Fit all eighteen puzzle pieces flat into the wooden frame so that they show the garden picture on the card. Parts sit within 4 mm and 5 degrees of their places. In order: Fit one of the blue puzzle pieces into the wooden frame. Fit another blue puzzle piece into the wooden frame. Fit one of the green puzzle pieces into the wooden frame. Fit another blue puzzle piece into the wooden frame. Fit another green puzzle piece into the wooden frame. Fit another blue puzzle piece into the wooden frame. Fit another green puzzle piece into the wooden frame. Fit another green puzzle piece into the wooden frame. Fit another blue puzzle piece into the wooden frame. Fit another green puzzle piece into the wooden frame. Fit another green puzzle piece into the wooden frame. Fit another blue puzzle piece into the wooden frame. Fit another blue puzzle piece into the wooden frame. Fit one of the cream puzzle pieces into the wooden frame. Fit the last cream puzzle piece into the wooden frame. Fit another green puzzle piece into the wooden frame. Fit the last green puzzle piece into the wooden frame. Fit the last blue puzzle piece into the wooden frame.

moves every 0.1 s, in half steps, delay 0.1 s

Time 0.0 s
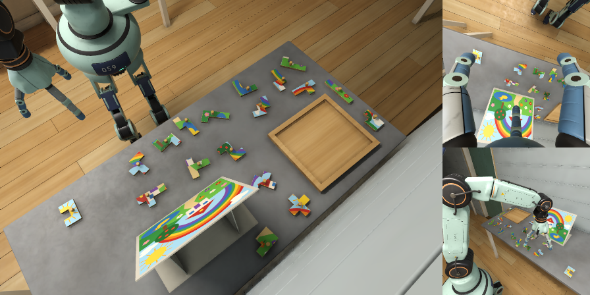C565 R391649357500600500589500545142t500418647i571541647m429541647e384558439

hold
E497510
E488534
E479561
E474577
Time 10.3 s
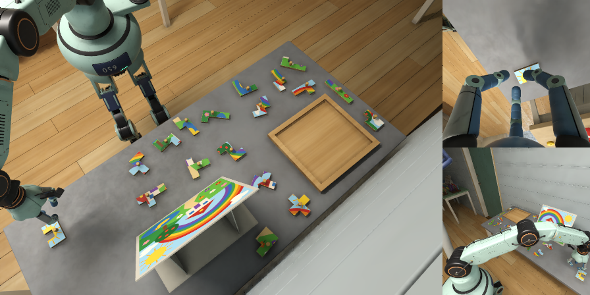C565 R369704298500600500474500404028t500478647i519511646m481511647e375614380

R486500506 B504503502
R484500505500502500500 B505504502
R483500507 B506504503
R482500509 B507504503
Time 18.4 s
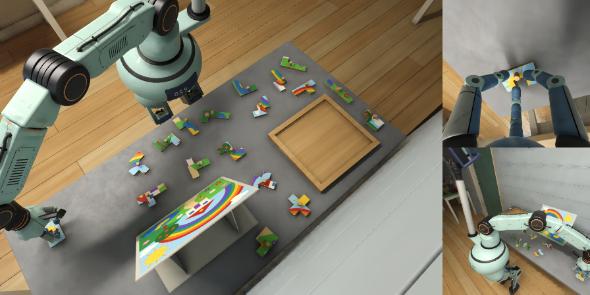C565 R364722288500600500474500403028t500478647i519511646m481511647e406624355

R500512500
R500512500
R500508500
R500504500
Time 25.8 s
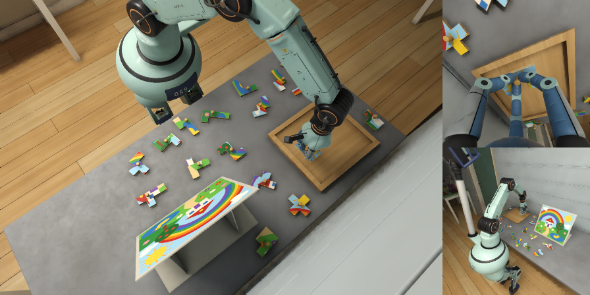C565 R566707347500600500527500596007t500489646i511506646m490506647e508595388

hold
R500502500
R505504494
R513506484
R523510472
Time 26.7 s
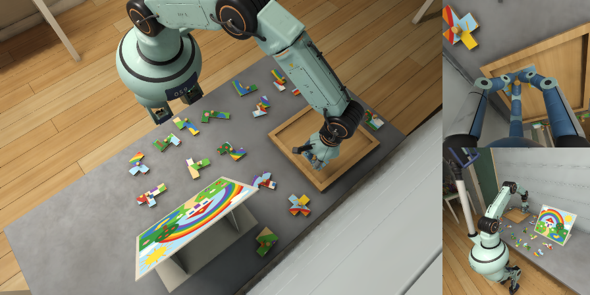C565 R574711338500600500527500596007t500489646i511506646m490506646e513609383

R513542480
R508536491
R503526497500502500500
R500514500
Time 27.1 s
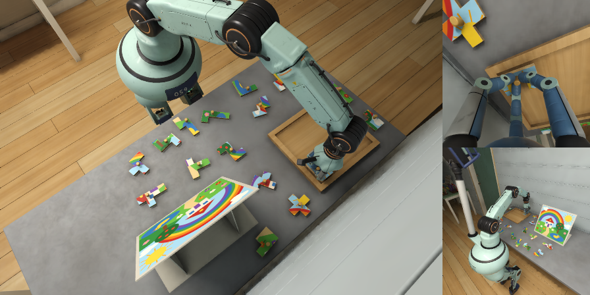C565 R577719334500600501528499596007t500489646i511506646m490506646e515617381

hold
hold
hold
hold
R500502500500498500500
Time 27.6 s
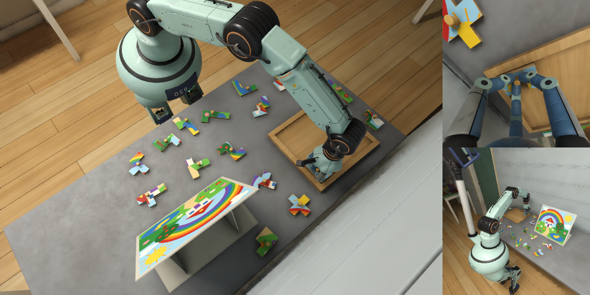C565 R577720334500600501528499596007t500489646i511506646m490506646e515617381

R501506498
R501510498
R500512500
R500510500
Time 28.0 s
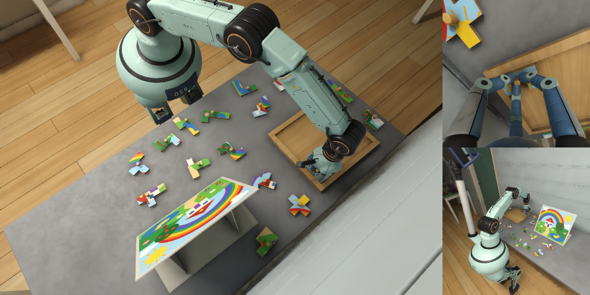C565 R577722334500600501527499596007t500489646i511506646m490506646e516618380

hold
R500502500
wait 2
R498500499
R498500499500498500500
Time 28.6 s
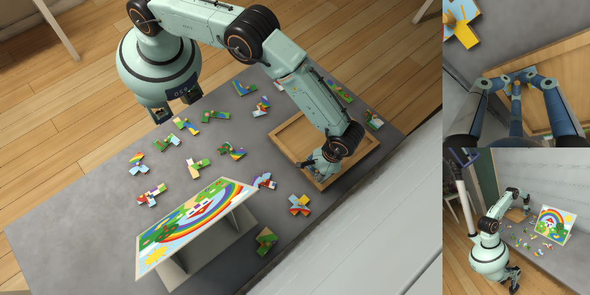C565 R577723334500600501527499596007t500489646i511506646m490506646e516619380

R500500497
R498504499
R500506500
R500500500
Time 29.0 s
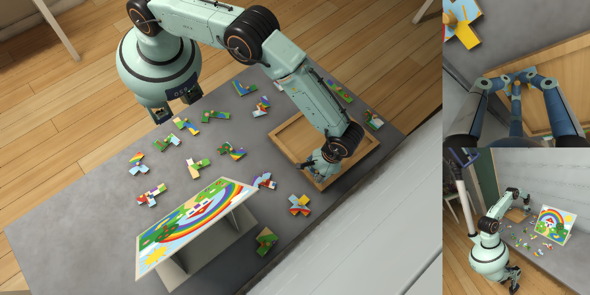C565 R577723333500600501527499596007t500489646i511506646m490506646e516619380

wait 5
Rt501504498i493497497m506496497
Rt500502500i497499499m503498499
Rt500499500i501500500m499500500
Rt500497500i502501500m498501500
Rt500495500i504502500m496502500
Rt500496500m496502500
Rt500497500i502501500m497502500
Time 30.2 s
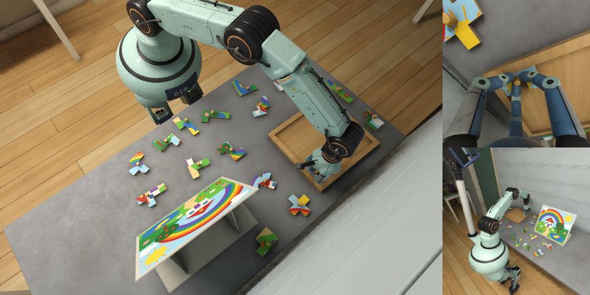C565 R577723333500600501527499596015t500485646i515508646m487507646e516619380

Rt500498500
hold
hold
R500488500t500498500i501501500m498501500
R498472499t500496500i502502500m497502500
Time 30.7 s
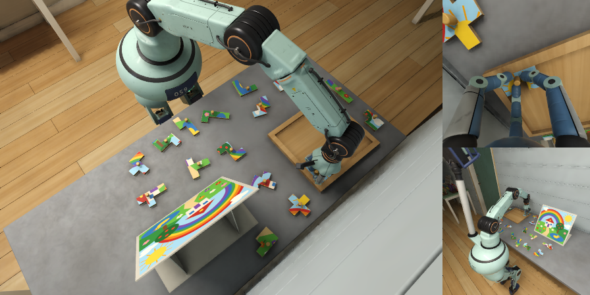C565 R577722333500600501527499596018t500483646i515508646m485508646e516618380

R493452489500504500500i503502500m497502500
R486440476500506500500
R471458453500506500500
R460482432500506500500
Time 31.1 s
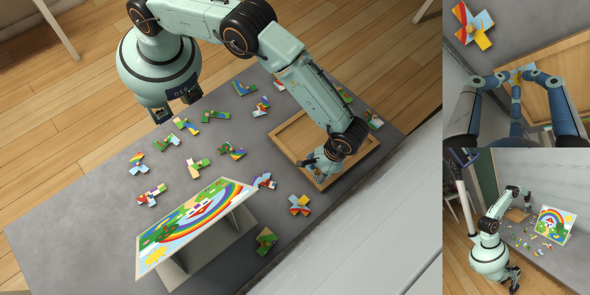C565 R573711328501600500530500595025t500480646i518510646m482510646e512613379

R452498423500506500500
R452502423500506500500
R455514431500506500500
R464528443499506502500
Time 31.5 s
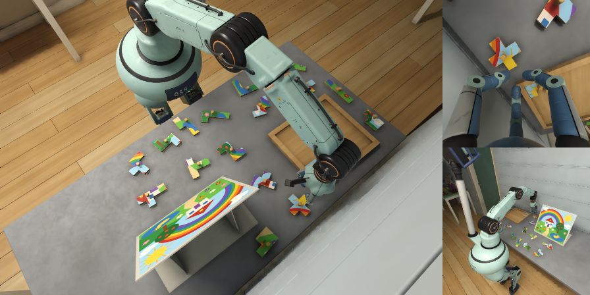C565 R563712312501600501534499594025t500480646i518510646m482510646e507619371

R479532468499506502500
R495528491
R500516500
hold
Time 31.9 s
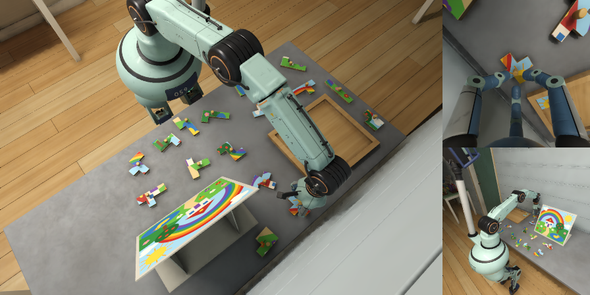C565 R560718308500600500537500593025t500480646i518510646m482510646e507625368

hold
R500500500
R500502500
R500508497
R501516496
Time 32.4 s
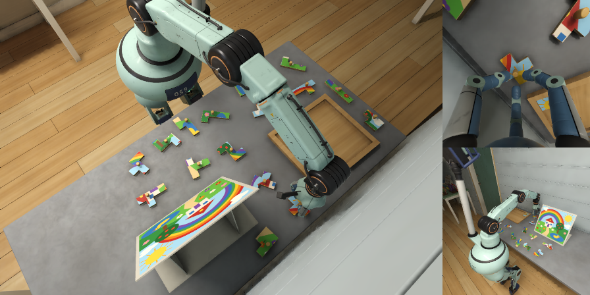C565 R560719307500600500537500593025t500480646i518510646m482510646e507625368

R500522497
R498524499
R498518499
R500512500
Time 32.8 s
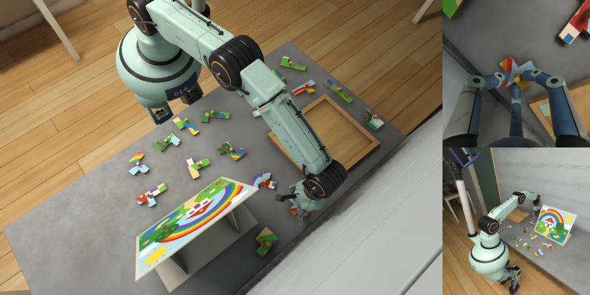C565 R560723307500600500537500593025t500480646i518510646m482510646e507629368

R500504500498500499500
hold
hold
R500502500
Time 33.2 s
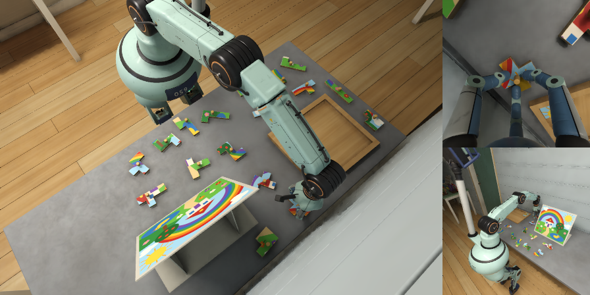C565 R560724307501600500537500593025t500480646i518510646m482510646e507628368

Rt500504500i496498500m504498500
hold
Rt500504500i496498500m504498500
Rt500504500i496498500m504497500
